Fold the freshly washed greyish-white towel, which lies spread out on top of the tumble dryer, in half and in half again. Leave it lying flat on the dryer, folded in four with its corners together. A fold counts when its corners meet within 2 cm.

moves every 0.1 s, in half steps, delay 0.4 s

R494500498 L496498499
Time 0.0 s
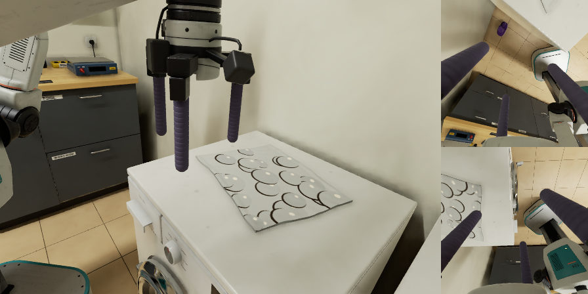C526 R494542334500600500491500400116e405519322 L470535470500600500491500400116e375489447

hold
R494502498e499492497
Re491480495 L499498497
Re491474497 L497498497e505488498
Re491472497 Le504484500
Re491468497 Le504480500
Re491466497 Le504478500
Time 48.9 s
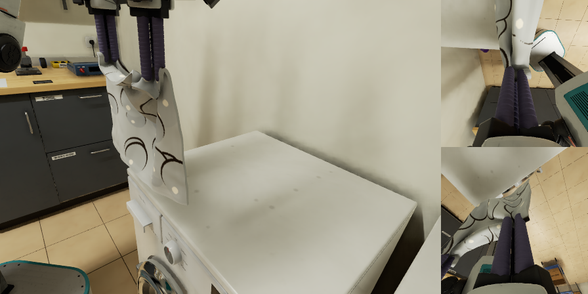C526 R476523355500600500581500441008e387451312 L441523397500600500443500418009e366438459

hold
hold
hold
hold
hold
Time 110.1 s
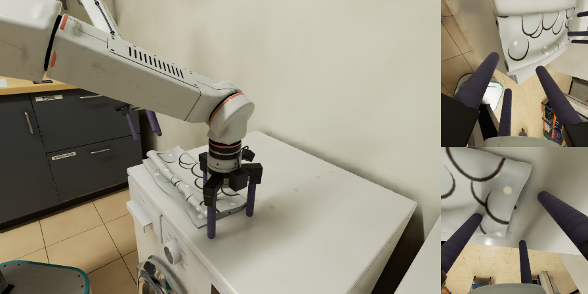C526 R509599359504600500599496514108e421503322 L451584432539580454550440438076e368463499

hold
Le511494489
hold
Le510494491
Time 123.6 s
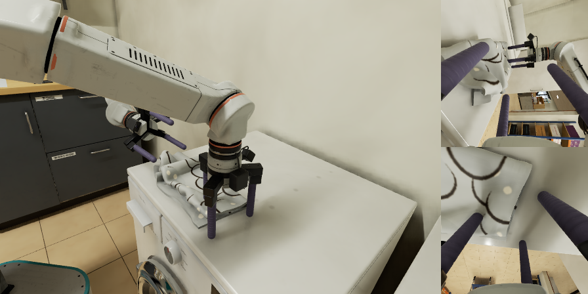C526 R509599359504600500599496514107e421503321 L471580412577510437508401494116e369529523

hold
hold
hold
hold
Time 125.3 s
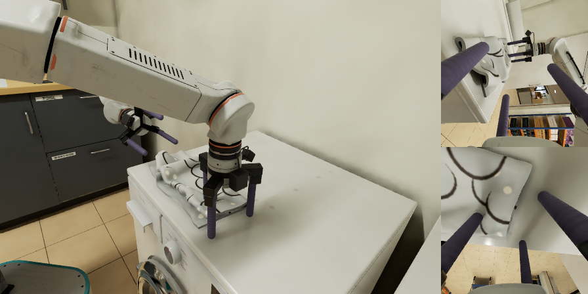C526 R509599359504600500599496514107e421503321 L462579420574508433506400495116e355529526

L490498503499502497500
hold
L498498499500500500500
L498498499
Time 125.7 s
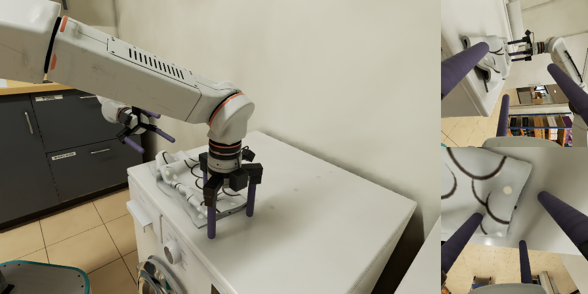C526 R509599359504600500599496514107e421503321 L460579423574508433506400495116e350529527

hold
L498496499500500500497
L498488499
L496476499500500500495
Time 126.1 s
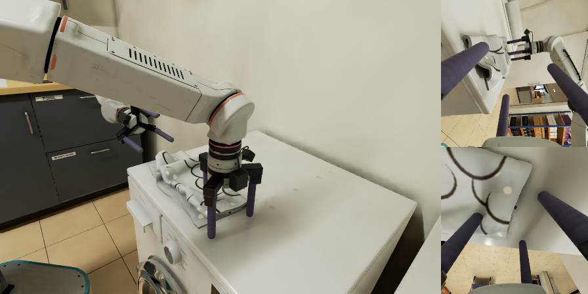C526 R509599359504600500599496514107e421503321 L459579423574507433505400495116e350529527

L496468500
L495462502500500500494
L495456502
L493456502501500498496
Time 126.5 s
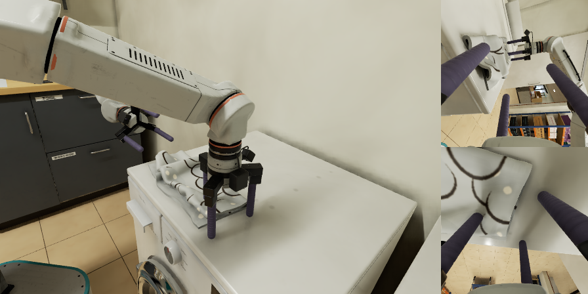C526 R509599359504600500599496514107e421503321 L459578423574507433505400495109e348529527

L495458502
L496460500500500500496
L496466500
L497474501
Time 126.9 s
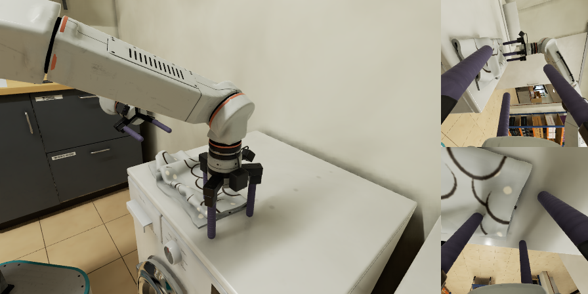C526 R509599359504600500599496514107e421503321 L458569424574507433505400495099e341528527

L499482497
Le508492501
hold
hold
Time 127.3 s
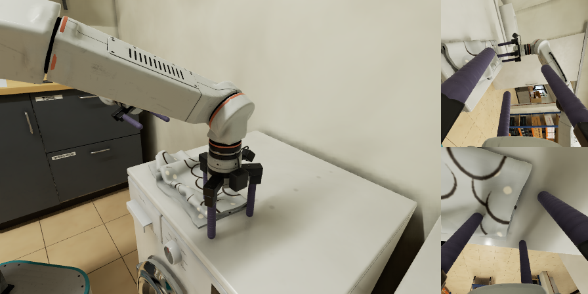C526 R509599359504600500599496514107e421503321 L457562425574507433505400495095e337528527

hold
hold
hold
hold
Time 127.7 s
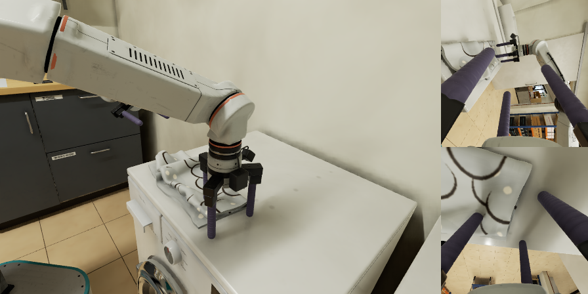C526 R509599359504600500599496514107e421503321 L457560425574507433505400495095e337527527

L498496495500502500500
L499496491498502499500
L500494487496502499500
L502492484496504500500
L503492482496504500500
L503492480496506500500
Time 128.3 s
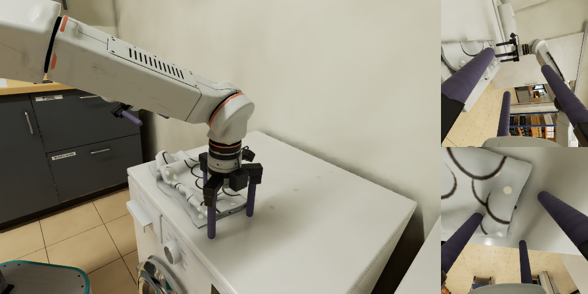C526 R509599359504600500599496514107e421503321 L457560424573507432505400496095e338527527

L502490477496506500500e526508499
L502490473494506500500
L501488468492508499500
L504486467494510500500
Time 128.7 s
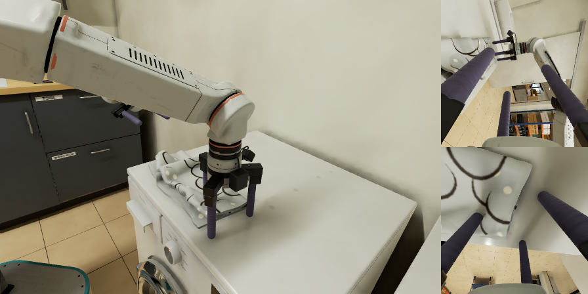C526 R509599359504600500599496514107e421503321 L458559421571504430505400499095e342527527

L501486464494512500500
L499486463493512502500
L498488461493514502500
L497486456493514502500
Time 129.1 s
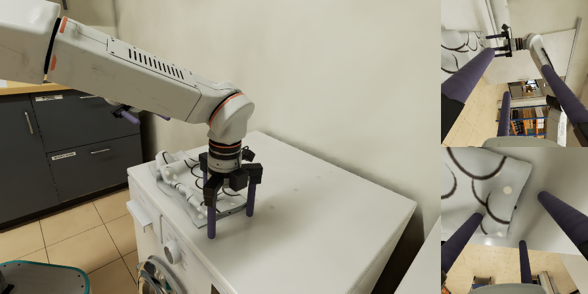C526 R509599359504600500599496514107e421504321 L459557415566501425505400504095e349528527

L494486453493516502500
L492486452495518502500e550492491
L490488452495518502500
Re500508504 L487490450496520505500e554482486
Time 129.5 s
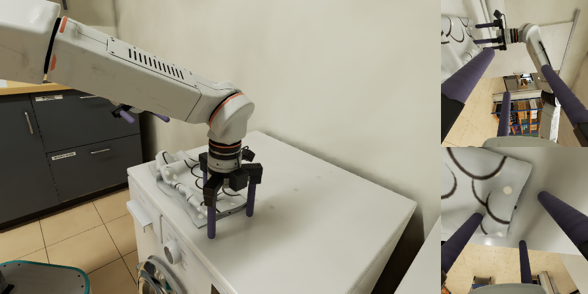C526 R509599359504600500599496514108e421503321 L459554406558497419507401509095e357528526

L484492451498520506500
L480490444500526506500
L479496443502526507500
L478502449504524508500
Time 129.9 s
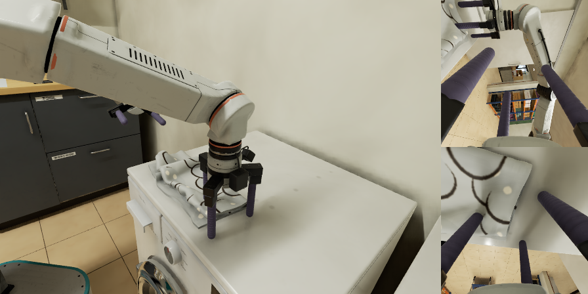C526 R509599359504600500599496514108e421503321 L458552397547495412511401512095e367527524

L475502452505524508500
L474506456507524509500
L471510457509524510500
L470514461514524509500
